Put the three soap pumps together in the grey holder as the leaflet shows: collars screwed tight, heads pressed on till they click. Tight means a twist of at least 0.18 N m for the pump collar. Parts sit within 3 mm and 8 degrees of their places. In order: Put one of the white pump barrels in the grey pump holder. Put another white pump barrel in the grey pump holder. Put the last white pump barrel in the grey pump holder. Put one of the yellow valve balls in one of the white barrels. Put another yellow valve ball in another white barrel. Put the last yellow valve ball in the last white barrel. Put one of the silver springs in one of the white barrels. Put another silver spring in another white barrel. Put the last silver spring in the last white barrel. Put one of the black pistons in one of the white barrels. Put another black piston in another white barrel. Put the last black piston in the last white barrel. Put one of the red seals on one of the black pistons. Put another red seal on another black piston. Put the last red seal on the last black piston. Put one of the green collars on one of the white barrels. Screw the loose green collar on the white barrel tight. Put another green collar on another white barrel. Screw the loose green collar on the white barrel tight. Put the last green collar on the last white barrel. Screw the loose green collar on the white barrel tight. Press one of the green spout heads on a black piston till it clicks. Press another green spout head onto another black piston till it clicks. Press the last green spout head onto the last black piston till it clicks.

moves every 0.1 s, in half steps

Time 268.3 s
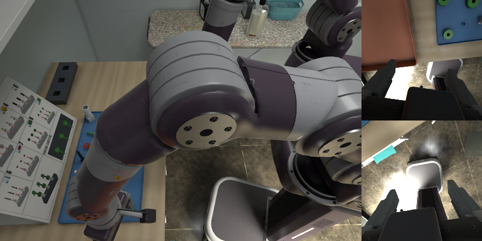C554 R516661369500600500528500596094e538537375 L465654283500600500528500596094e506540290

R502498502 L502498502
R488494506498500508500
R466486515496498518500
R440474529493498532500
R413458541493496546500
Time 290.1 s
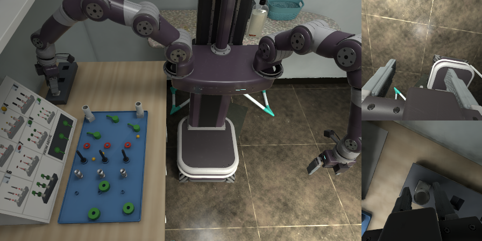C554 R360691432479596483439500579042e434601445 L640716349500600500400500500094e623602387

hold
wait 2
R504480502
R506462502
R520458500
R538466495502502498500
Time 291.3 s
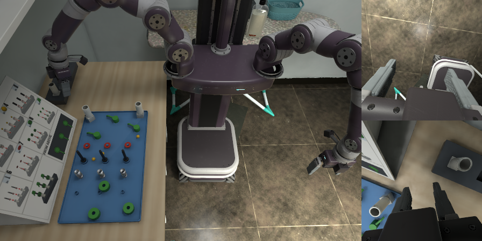C554 R380683420481597487441499581042e448585438 L640716349500600500400500500094e623603387

R585496439502504494500
R585496439502502494500
R581496443502502494500
R565498455
R544500471
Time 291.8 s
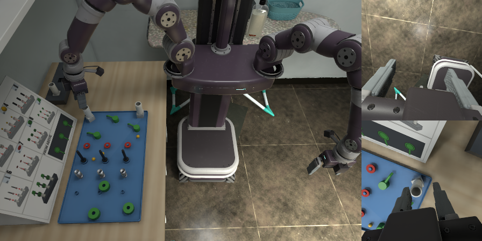C554 R402682403484598490444499583042e460578431 L640716349500600500400500500094e623602387

R524500486500500498500
hold
hold
R502500502
hold
hold
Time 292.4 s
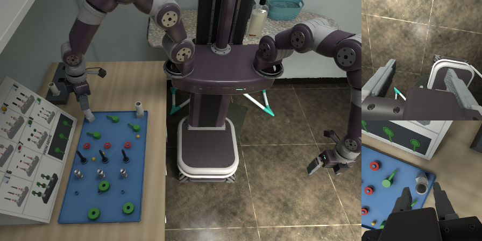C554 R404682402485598490444500583042e461578430 L640716349500600500400500500094e623602387

R504524502
R506544500
R504542500
R502530502
R502518502
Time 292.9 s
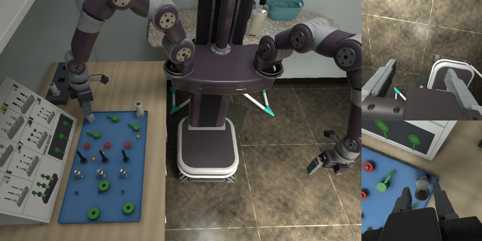C554 R404690402486598490444500583042e457581428 L640716349500600500400500500094e623602387

R502512502
R502508502
R502506504
hold
hold
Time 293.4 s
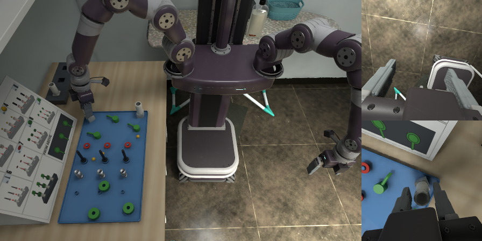C554 R404693402485598490444500583042e455583427 L640716349500600500400500500094e623602387

R502498502500500500477
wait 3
R502498502500500500494
hold
R502500502
hold
hold
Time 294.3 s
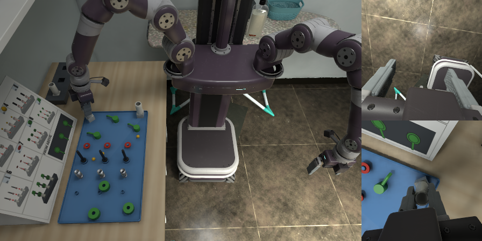C554 R404693402486598490444500583025e455583427 L640716349500600500400500500094e623602387

R502488502
R500474504
R492466516500504500500
R480464530500510500500
R457466551500518500500
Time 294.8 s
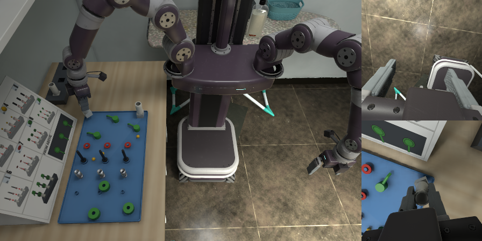C554 R402686405485598491447500585025e457580430 L640716349500600500400500500094e623602387

R437470571500528500500
R431476581500534500500
R431482585502536500500
R433488585502538502500
R433492583502538502500
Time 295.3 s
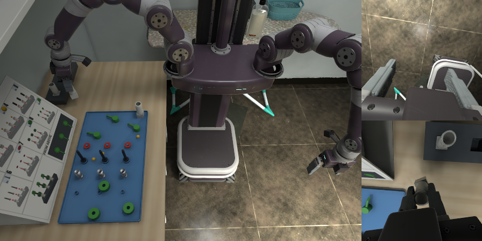C554 R385681424484599495471500596025e450583439 L640716349500600500400500500094e623603387

R431496581502538502500
R429500581500538502500
R429506583500536502500
R433510581502532502500
R447510565502524502500
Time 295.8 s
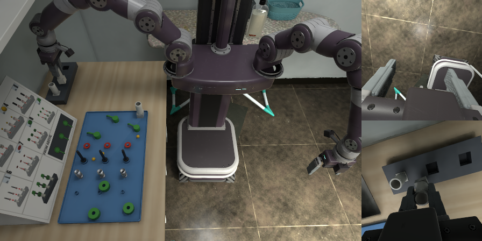C554 R364681448484599501509500600025e437594447 L640716349500600500400500500094e623603387

R465508547502514502500
R484504526500508502500
hold
hold
hold
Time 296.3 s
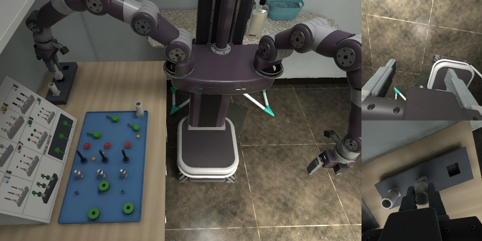C554 R359682454483599503516500599025e434598450 L640716349500600500400500500094e623603387

hold
hold
hold
R502500500
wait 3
R506508502
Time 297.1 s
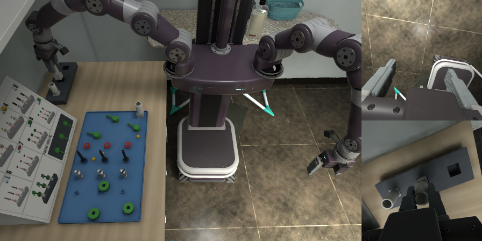C554 R359682454483599503516500599025e434599450 L640716349500600500400500500094e623603387

R506516502500500502500
R504516504
R504510504
R504510502
R504510502
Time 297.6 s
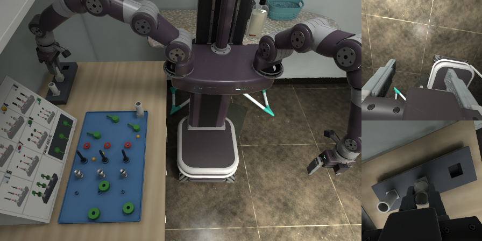C554 R359686454482598503516500599025e433599450 L640716349500600500400500500094e623603387

R504514502
R504520502
R502526500
R502522500
R504512502
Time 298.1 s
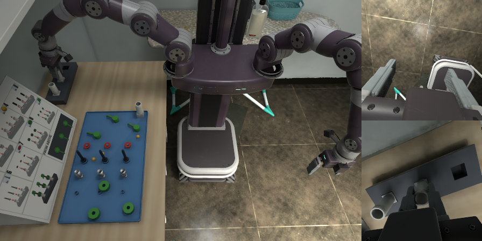C554 R359691454483598503516500599025e432602450 L640716349500600500400500500094e623603387

hold
hold
hold
R502498502500500500517
hold
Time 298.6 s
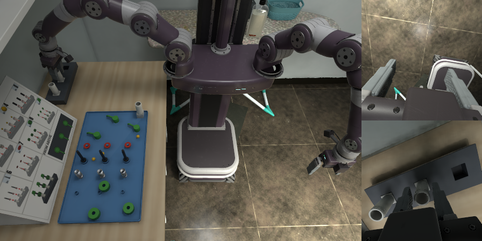C554 R359692454482598503516500599042e432602450 L640716349500600500400500500094e623603387

hold
hold
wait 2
R502480500
R508464500
R536472495
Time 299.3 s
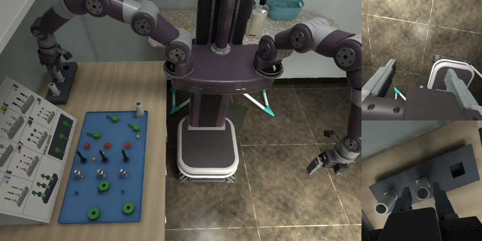C554 R361687453482598503516500599042e433600450 L640716349500600500400500500094e623603387

R566486487
R592492474500500502500
R611494460
R617494452500502500500
R615492450500502500500
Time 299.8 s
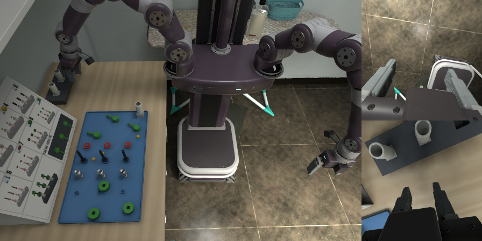C554 R387685443480598504517500599042e450583445 L640716349500600500400500500094e623603387

R615494448500500502500
R617494446
R617494446498500500500
R617494446498498500500e562472477 Le494504496
R615494446500498502500e564478479
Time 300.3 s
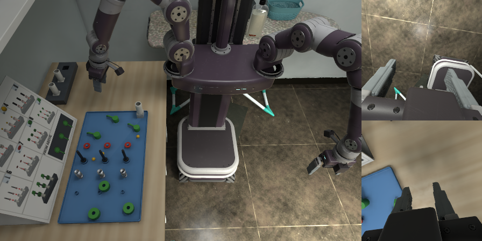C554 R418683427477597504516500599042e471572439 L640716349500600500400500500094e623603387

R615494446500498502500e568486483
R617494444e564490491
R615494446498496500500e554492493 Le496500492
R607498450e542496495
R597498454498496498500e528500496
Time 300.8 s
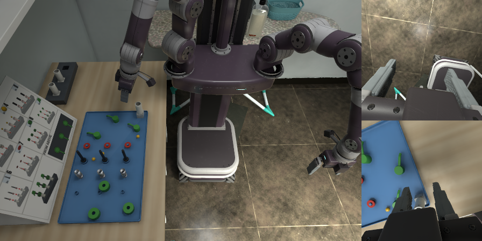C554 R448682412474596504514499599042e491569439 L640716349500600500400500500094e623602387

R575500465e512500492
R550502477498498498500e498498484
R528502488e490498480
Re488500482
hold
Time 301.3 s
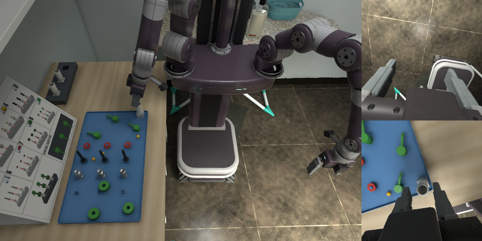C554 R456682408474596504513500599042e495568439 L640716349500600500400500500094e623602387

hold
R502524502
R502546502
R502542502
R504530502e477520466
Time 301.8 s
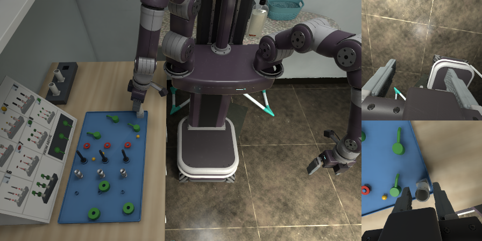C554 R456689408475597504513500599042e491572434 L640716349500600500400500500094e623602387

R504520502e478514470
R504516502e482512476
R502510504e486510482
R502504504e488508486
R502502502e490506488
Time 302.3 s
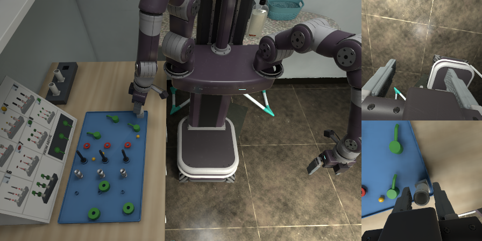C554 R456693408474597503513500599042e489574431 L640716349500600500400500500094e623602387

Re490506488
R502500502500500500478
hold
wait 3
R504500502500500500494
hold
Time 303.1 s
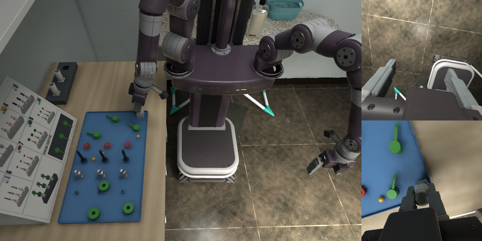C554 R457693408475597504513500599025e489574431 L640716349500600500400500500094e623603387

R502500502
hold
R502492502
R502482502
R494476508
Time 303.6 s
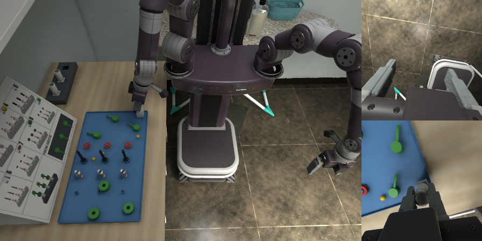C554 R456690408475597503513500599025e490572432 L640716349500600500400500500094e623603387

R482478518
R459480531
R431480549500502502500
R409480563
R399482570502502502500
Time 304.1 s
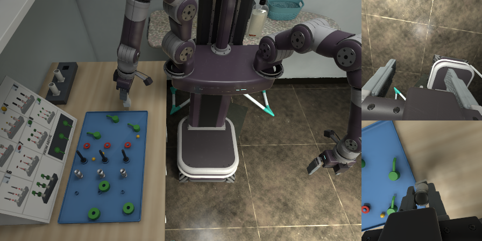C554 R439686419476597502513501599025e485568436 L640716349500600500400500500094e623603387

R395484572502504502500e442506511
R391482574
R393482576
R393484578
R391484578
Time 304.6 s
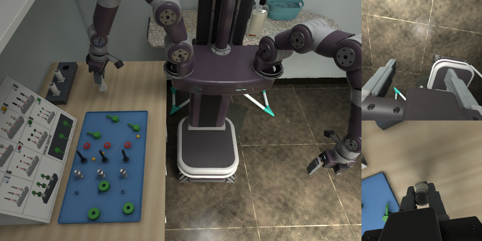C554 R410682439476597503515501599025e469570442 L640716349500600500400500500094e623603387

R391486578
R393488576
R395492574
R395496574
R393500574502498502500
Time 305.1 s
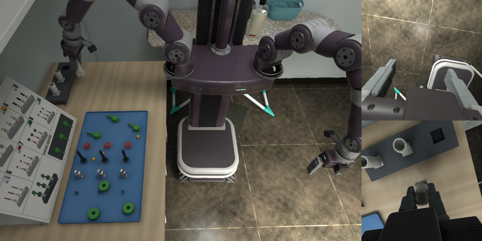C554 R380680459476597503515501599025e452580452 L640716349500600500400500500094e623603387

R395502572
R403508568
R423510557502500504500
R445508541
R468504525
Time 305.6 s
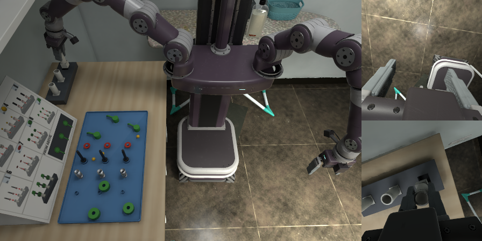C554 R359682474475597503514500599025e437595460 L640716349500600500400500500094e623603387

hold
hold
hold
R502508502
R500516504
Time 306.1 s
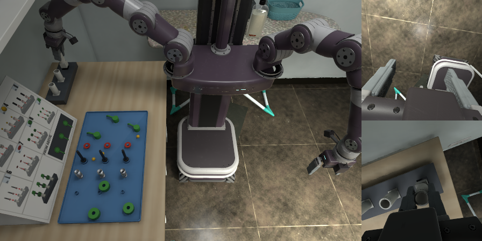C554 R358683475474597504514500599025e436597461 L640716349500600500400500500094e623603387

R500516504
R502510504500498502500
R504508502
R504510502
R502516502
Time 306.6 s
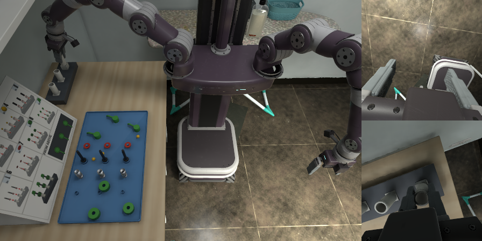C554 R358687475474596504513500599025e435599461 L640716349500600500400500500094e623603387

R502520502
R502522502
R504522502
R504514502
hold
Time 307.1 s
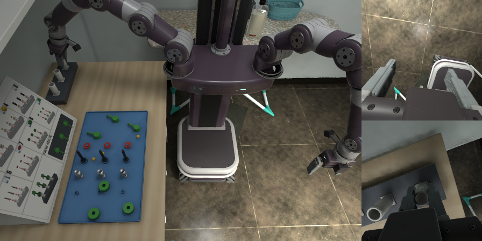C554 R358692475474596504513500599025e433601461 L640716349500600500400500500094e623603387

hold
R504500502500500500517
hold
R502498502
hold
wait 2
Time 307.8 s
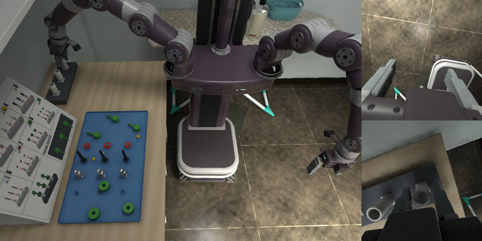C554 R358692475474596504513500599042e433601461 L640716349500600500400500500094e623603387

R502480502
R506460498
R528458484
R553466463498498498503
R569474435498494496500
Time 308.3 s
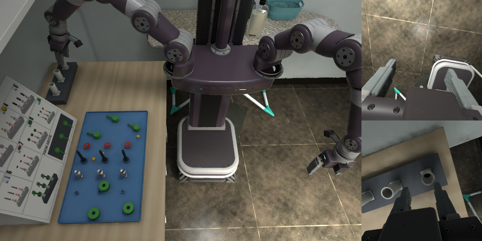C554 R363684471474596503512500599045e439593459 L640716349500600500400500500094e623603387

R575484413500492496492
R576496399500492496500
R572506391498492494500
R568510389498492494497
R566512389498492494494
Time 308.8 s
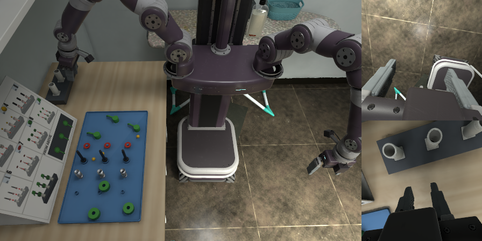C554 R384683440477597502504499600031e450581445 L640716349500600500400500500094e623603387

R566516387498492494500
R564518387498494496500
R562518387498496496500
R562518387498496496500
R562518387
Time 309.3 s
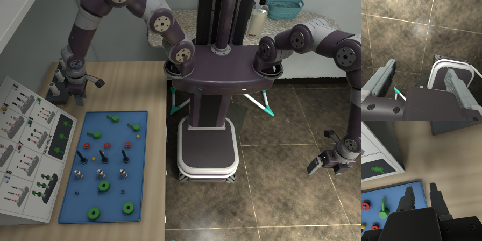C554 R400688409480598501500499600031e456580429 L640716349500600500400500500094e623603387

R562518387496498496500
R560518387
R556520385498500496500
R552522383
R546520381498502498500
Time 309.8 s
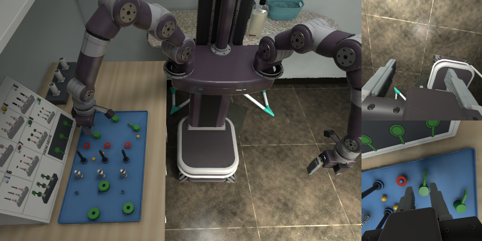C554 R414693377482598501500499600031e460584412 L640716349500600500400500500094e623603387

R536518387
R526518398498502498500
R513514422
R505510448496502500500
R502504474
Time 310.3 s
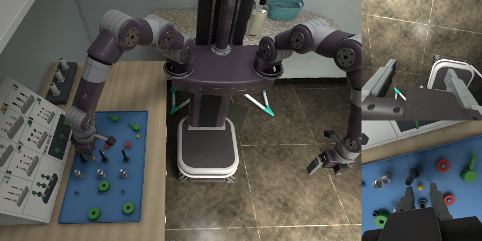C554 R418697355483598501502499600031e461594398 L640716349500600500400500500094e623602387

hold
hold
R502500502
R500502502
R498516500
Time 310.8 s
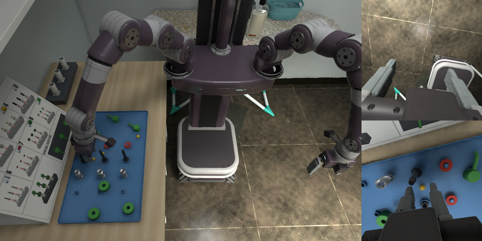C554 R418698354483598500502500600031e461594397 L640716349500600500400500500094e623603387

R498530500
R500530502
R502522504
R502514502
R502512502
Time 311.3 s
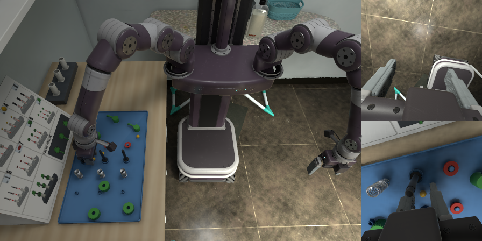C554 R417704354483598500502500600031e459598395 L640716349500600500400500500094e623602387

R504508502
R504504502
hold
hold
R502498502500500500479
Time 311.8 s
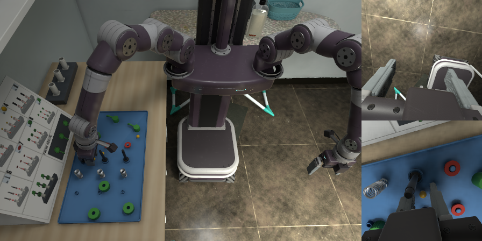C554 R417705354483598500502500600031e459599394 L640716349500600500400500500094e623603387

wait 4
R502498502500500500497
R502498502500500500497
R502500502500500500497
R502500504500500500497
R502498504500500502497
R502498502500500502497
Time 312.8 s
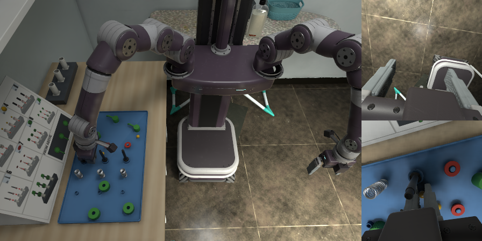C554 R417705354483598501502500600013e459599394 L640716349500600500400500500094e623603387

R502490502500500500497
R502478504500500500497
R502470512498500500497
R500470524498498500497
R495472548500498500497
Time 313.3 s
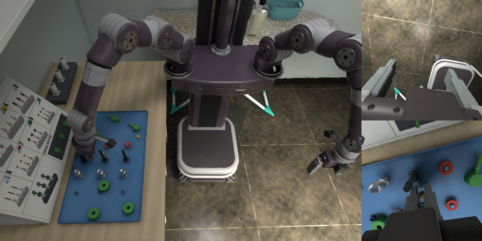C554 R417700356482598500501501600013e460595398 L640716349500600500400500500094e623602387

R487474578502496500497
R476476600502496500497
R468478613500494500506
R456476619502494500500
R442476617502496498500
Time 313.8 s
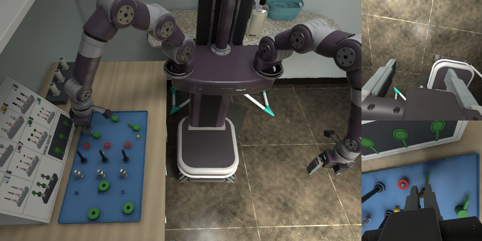C554 R409693382482598499496501600013e458585414 L640716349500600500400500500094e623603387

R432478609502496500500
R424476601502494500500
R418474597
R412474593502496502500
R409476591
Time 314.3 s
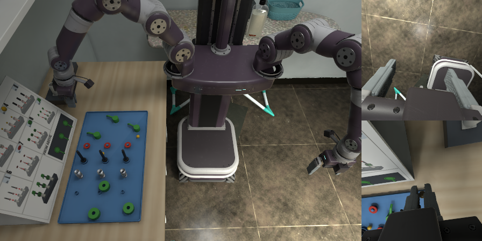C554 R388687409484599498492501600013e449585429 L640716349500600500400500500094e623603387

R405476586
R407478580
R411480575502498502500
R425484559
R447490541
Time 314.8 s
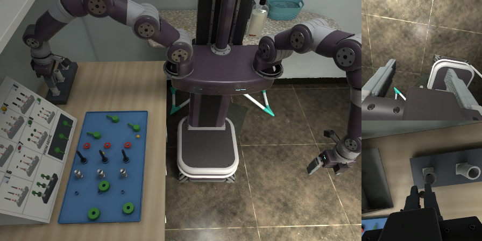C554 R364681430484599498490500600013e437594439 L640716349500600500400500500094e623603387

R470494524
R488496510
hold
hold
hold
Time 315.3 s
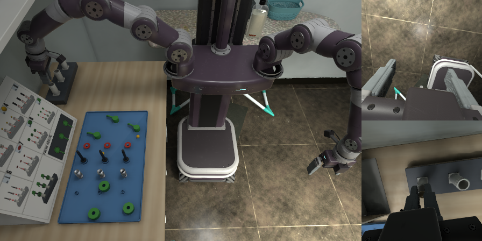C554 R359680432483599499491499600013e435597440 L640716349500600500400500500094e623603387

R504510502
R504518502
R504518502
R504512502
hold
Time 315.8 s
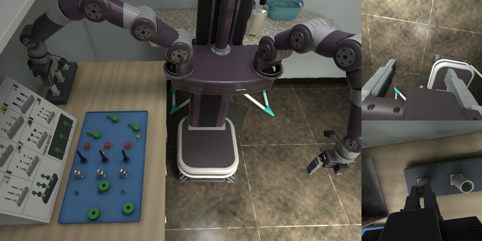C554 R360684432483599499491499600013e434598440 L640716349500600500400500500094e623603387

hold
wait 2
R502500502500500500517
hold
hold
R504498502
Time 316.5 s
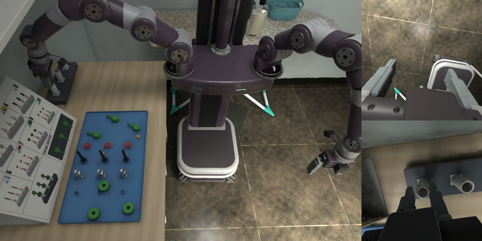C554 R360684432483599499491499600030e434599440 L640716349500600500400500500094e623603387

hold
hold
hold
R522498486500494500500
R545496467500486500500
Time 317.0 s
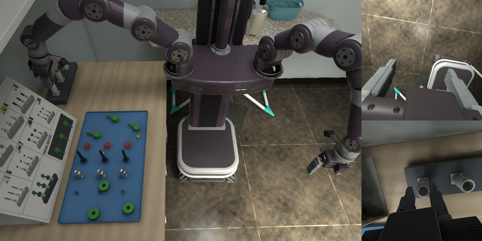C554 R361684431483599499489499599030e435597440 L640716349500600500400500500094e623603387

R569494445498468500500
R587494427498450500504
R593494416500436500500
R596494406500426498497
R596496402500420498500
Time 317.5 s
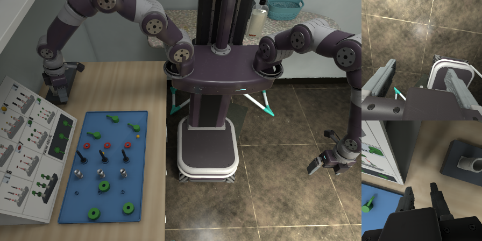C554 R383683410485598491443499582031e448585432 L640716349500600500400500500094e623603387

R594498402500418498500
R594498398500418498500
R592500395498418498500
R592502395498422496500
R592504397498426498500
